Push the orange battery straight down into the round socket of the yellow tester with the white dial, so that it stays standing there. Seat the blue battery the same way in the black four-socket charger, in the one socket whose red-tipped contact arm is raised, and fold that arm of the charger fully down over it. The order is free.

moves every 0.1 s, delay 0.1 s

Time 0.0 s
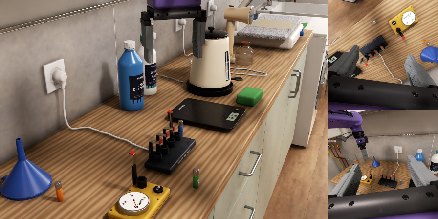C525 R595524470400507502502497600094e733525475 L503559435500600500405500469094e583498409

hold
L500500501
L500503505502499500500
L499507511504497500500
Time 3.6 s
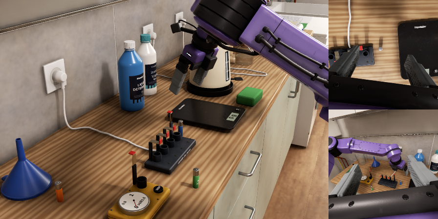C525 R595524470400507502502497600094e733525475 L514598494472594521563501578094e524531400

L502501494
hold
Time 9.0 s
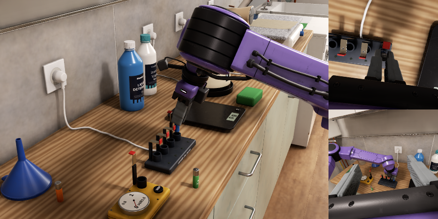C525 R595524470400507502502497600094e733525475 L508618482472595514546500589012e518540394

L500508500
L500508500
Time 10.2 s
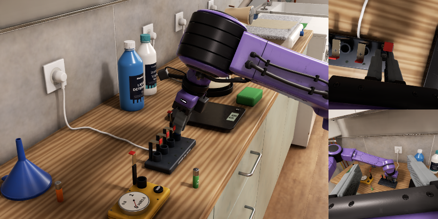C525 R595524470400507502502497600094e733525475 L508624482471595515546500589012e517542396

hold
hold
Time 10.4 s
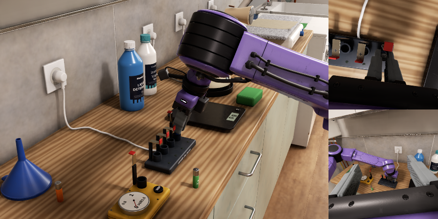C525 R595524470400507502502497600094e733525475 L508624482472595515546500589012e517542396

hold
hold
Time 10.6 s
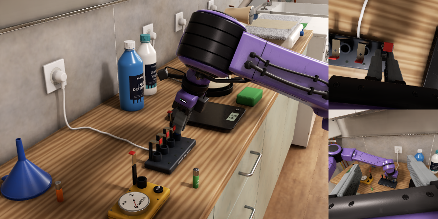C525 R595524470400507502502497600094e733525475 L508624482472595515546500589012e517542396

hold
L500500500500500500515
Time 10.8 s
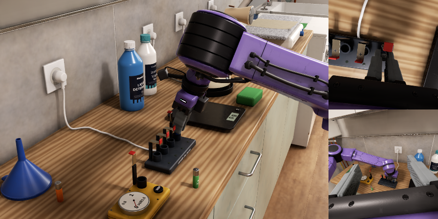C525 R595524470400507502502497600094e733525475 L508624482472595515546500589012e517542396

L500500500500500500512
hold
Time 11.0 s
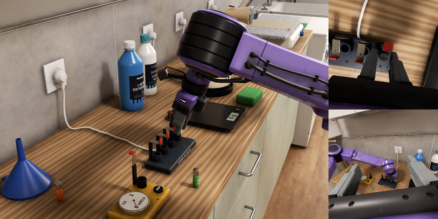C525 R595524470400507502502497600094e733525475 L508624482472595515546500589027e517542396

hold
L501496499
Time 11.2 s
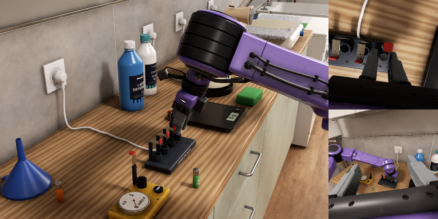C525 R595524470400507502502497600094e733525475 L508624482472595515546500589024e517542396

L503486498
L503473498500500500493
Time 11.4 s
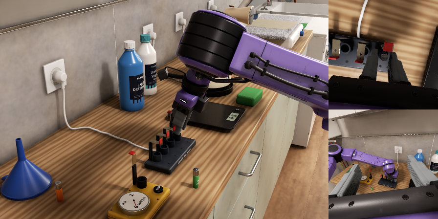C525 R595524470400507502502497600094e733525475 L508623482472595515546500589024e517541395

L500460500
L491454504500499501483
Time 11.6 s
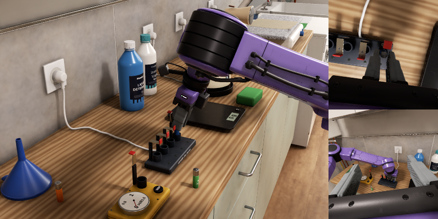C525 R595524470400507502502497600094e733525475 L508618481472595515546500589017e518540394

L478458511
L466469517500499502500
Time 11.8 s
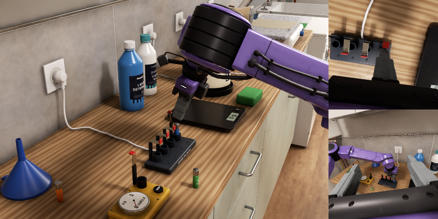C525 R595524470400507502502497600094e733525475 L506611482471595515545500589000e519538393

L461485521
L465500518
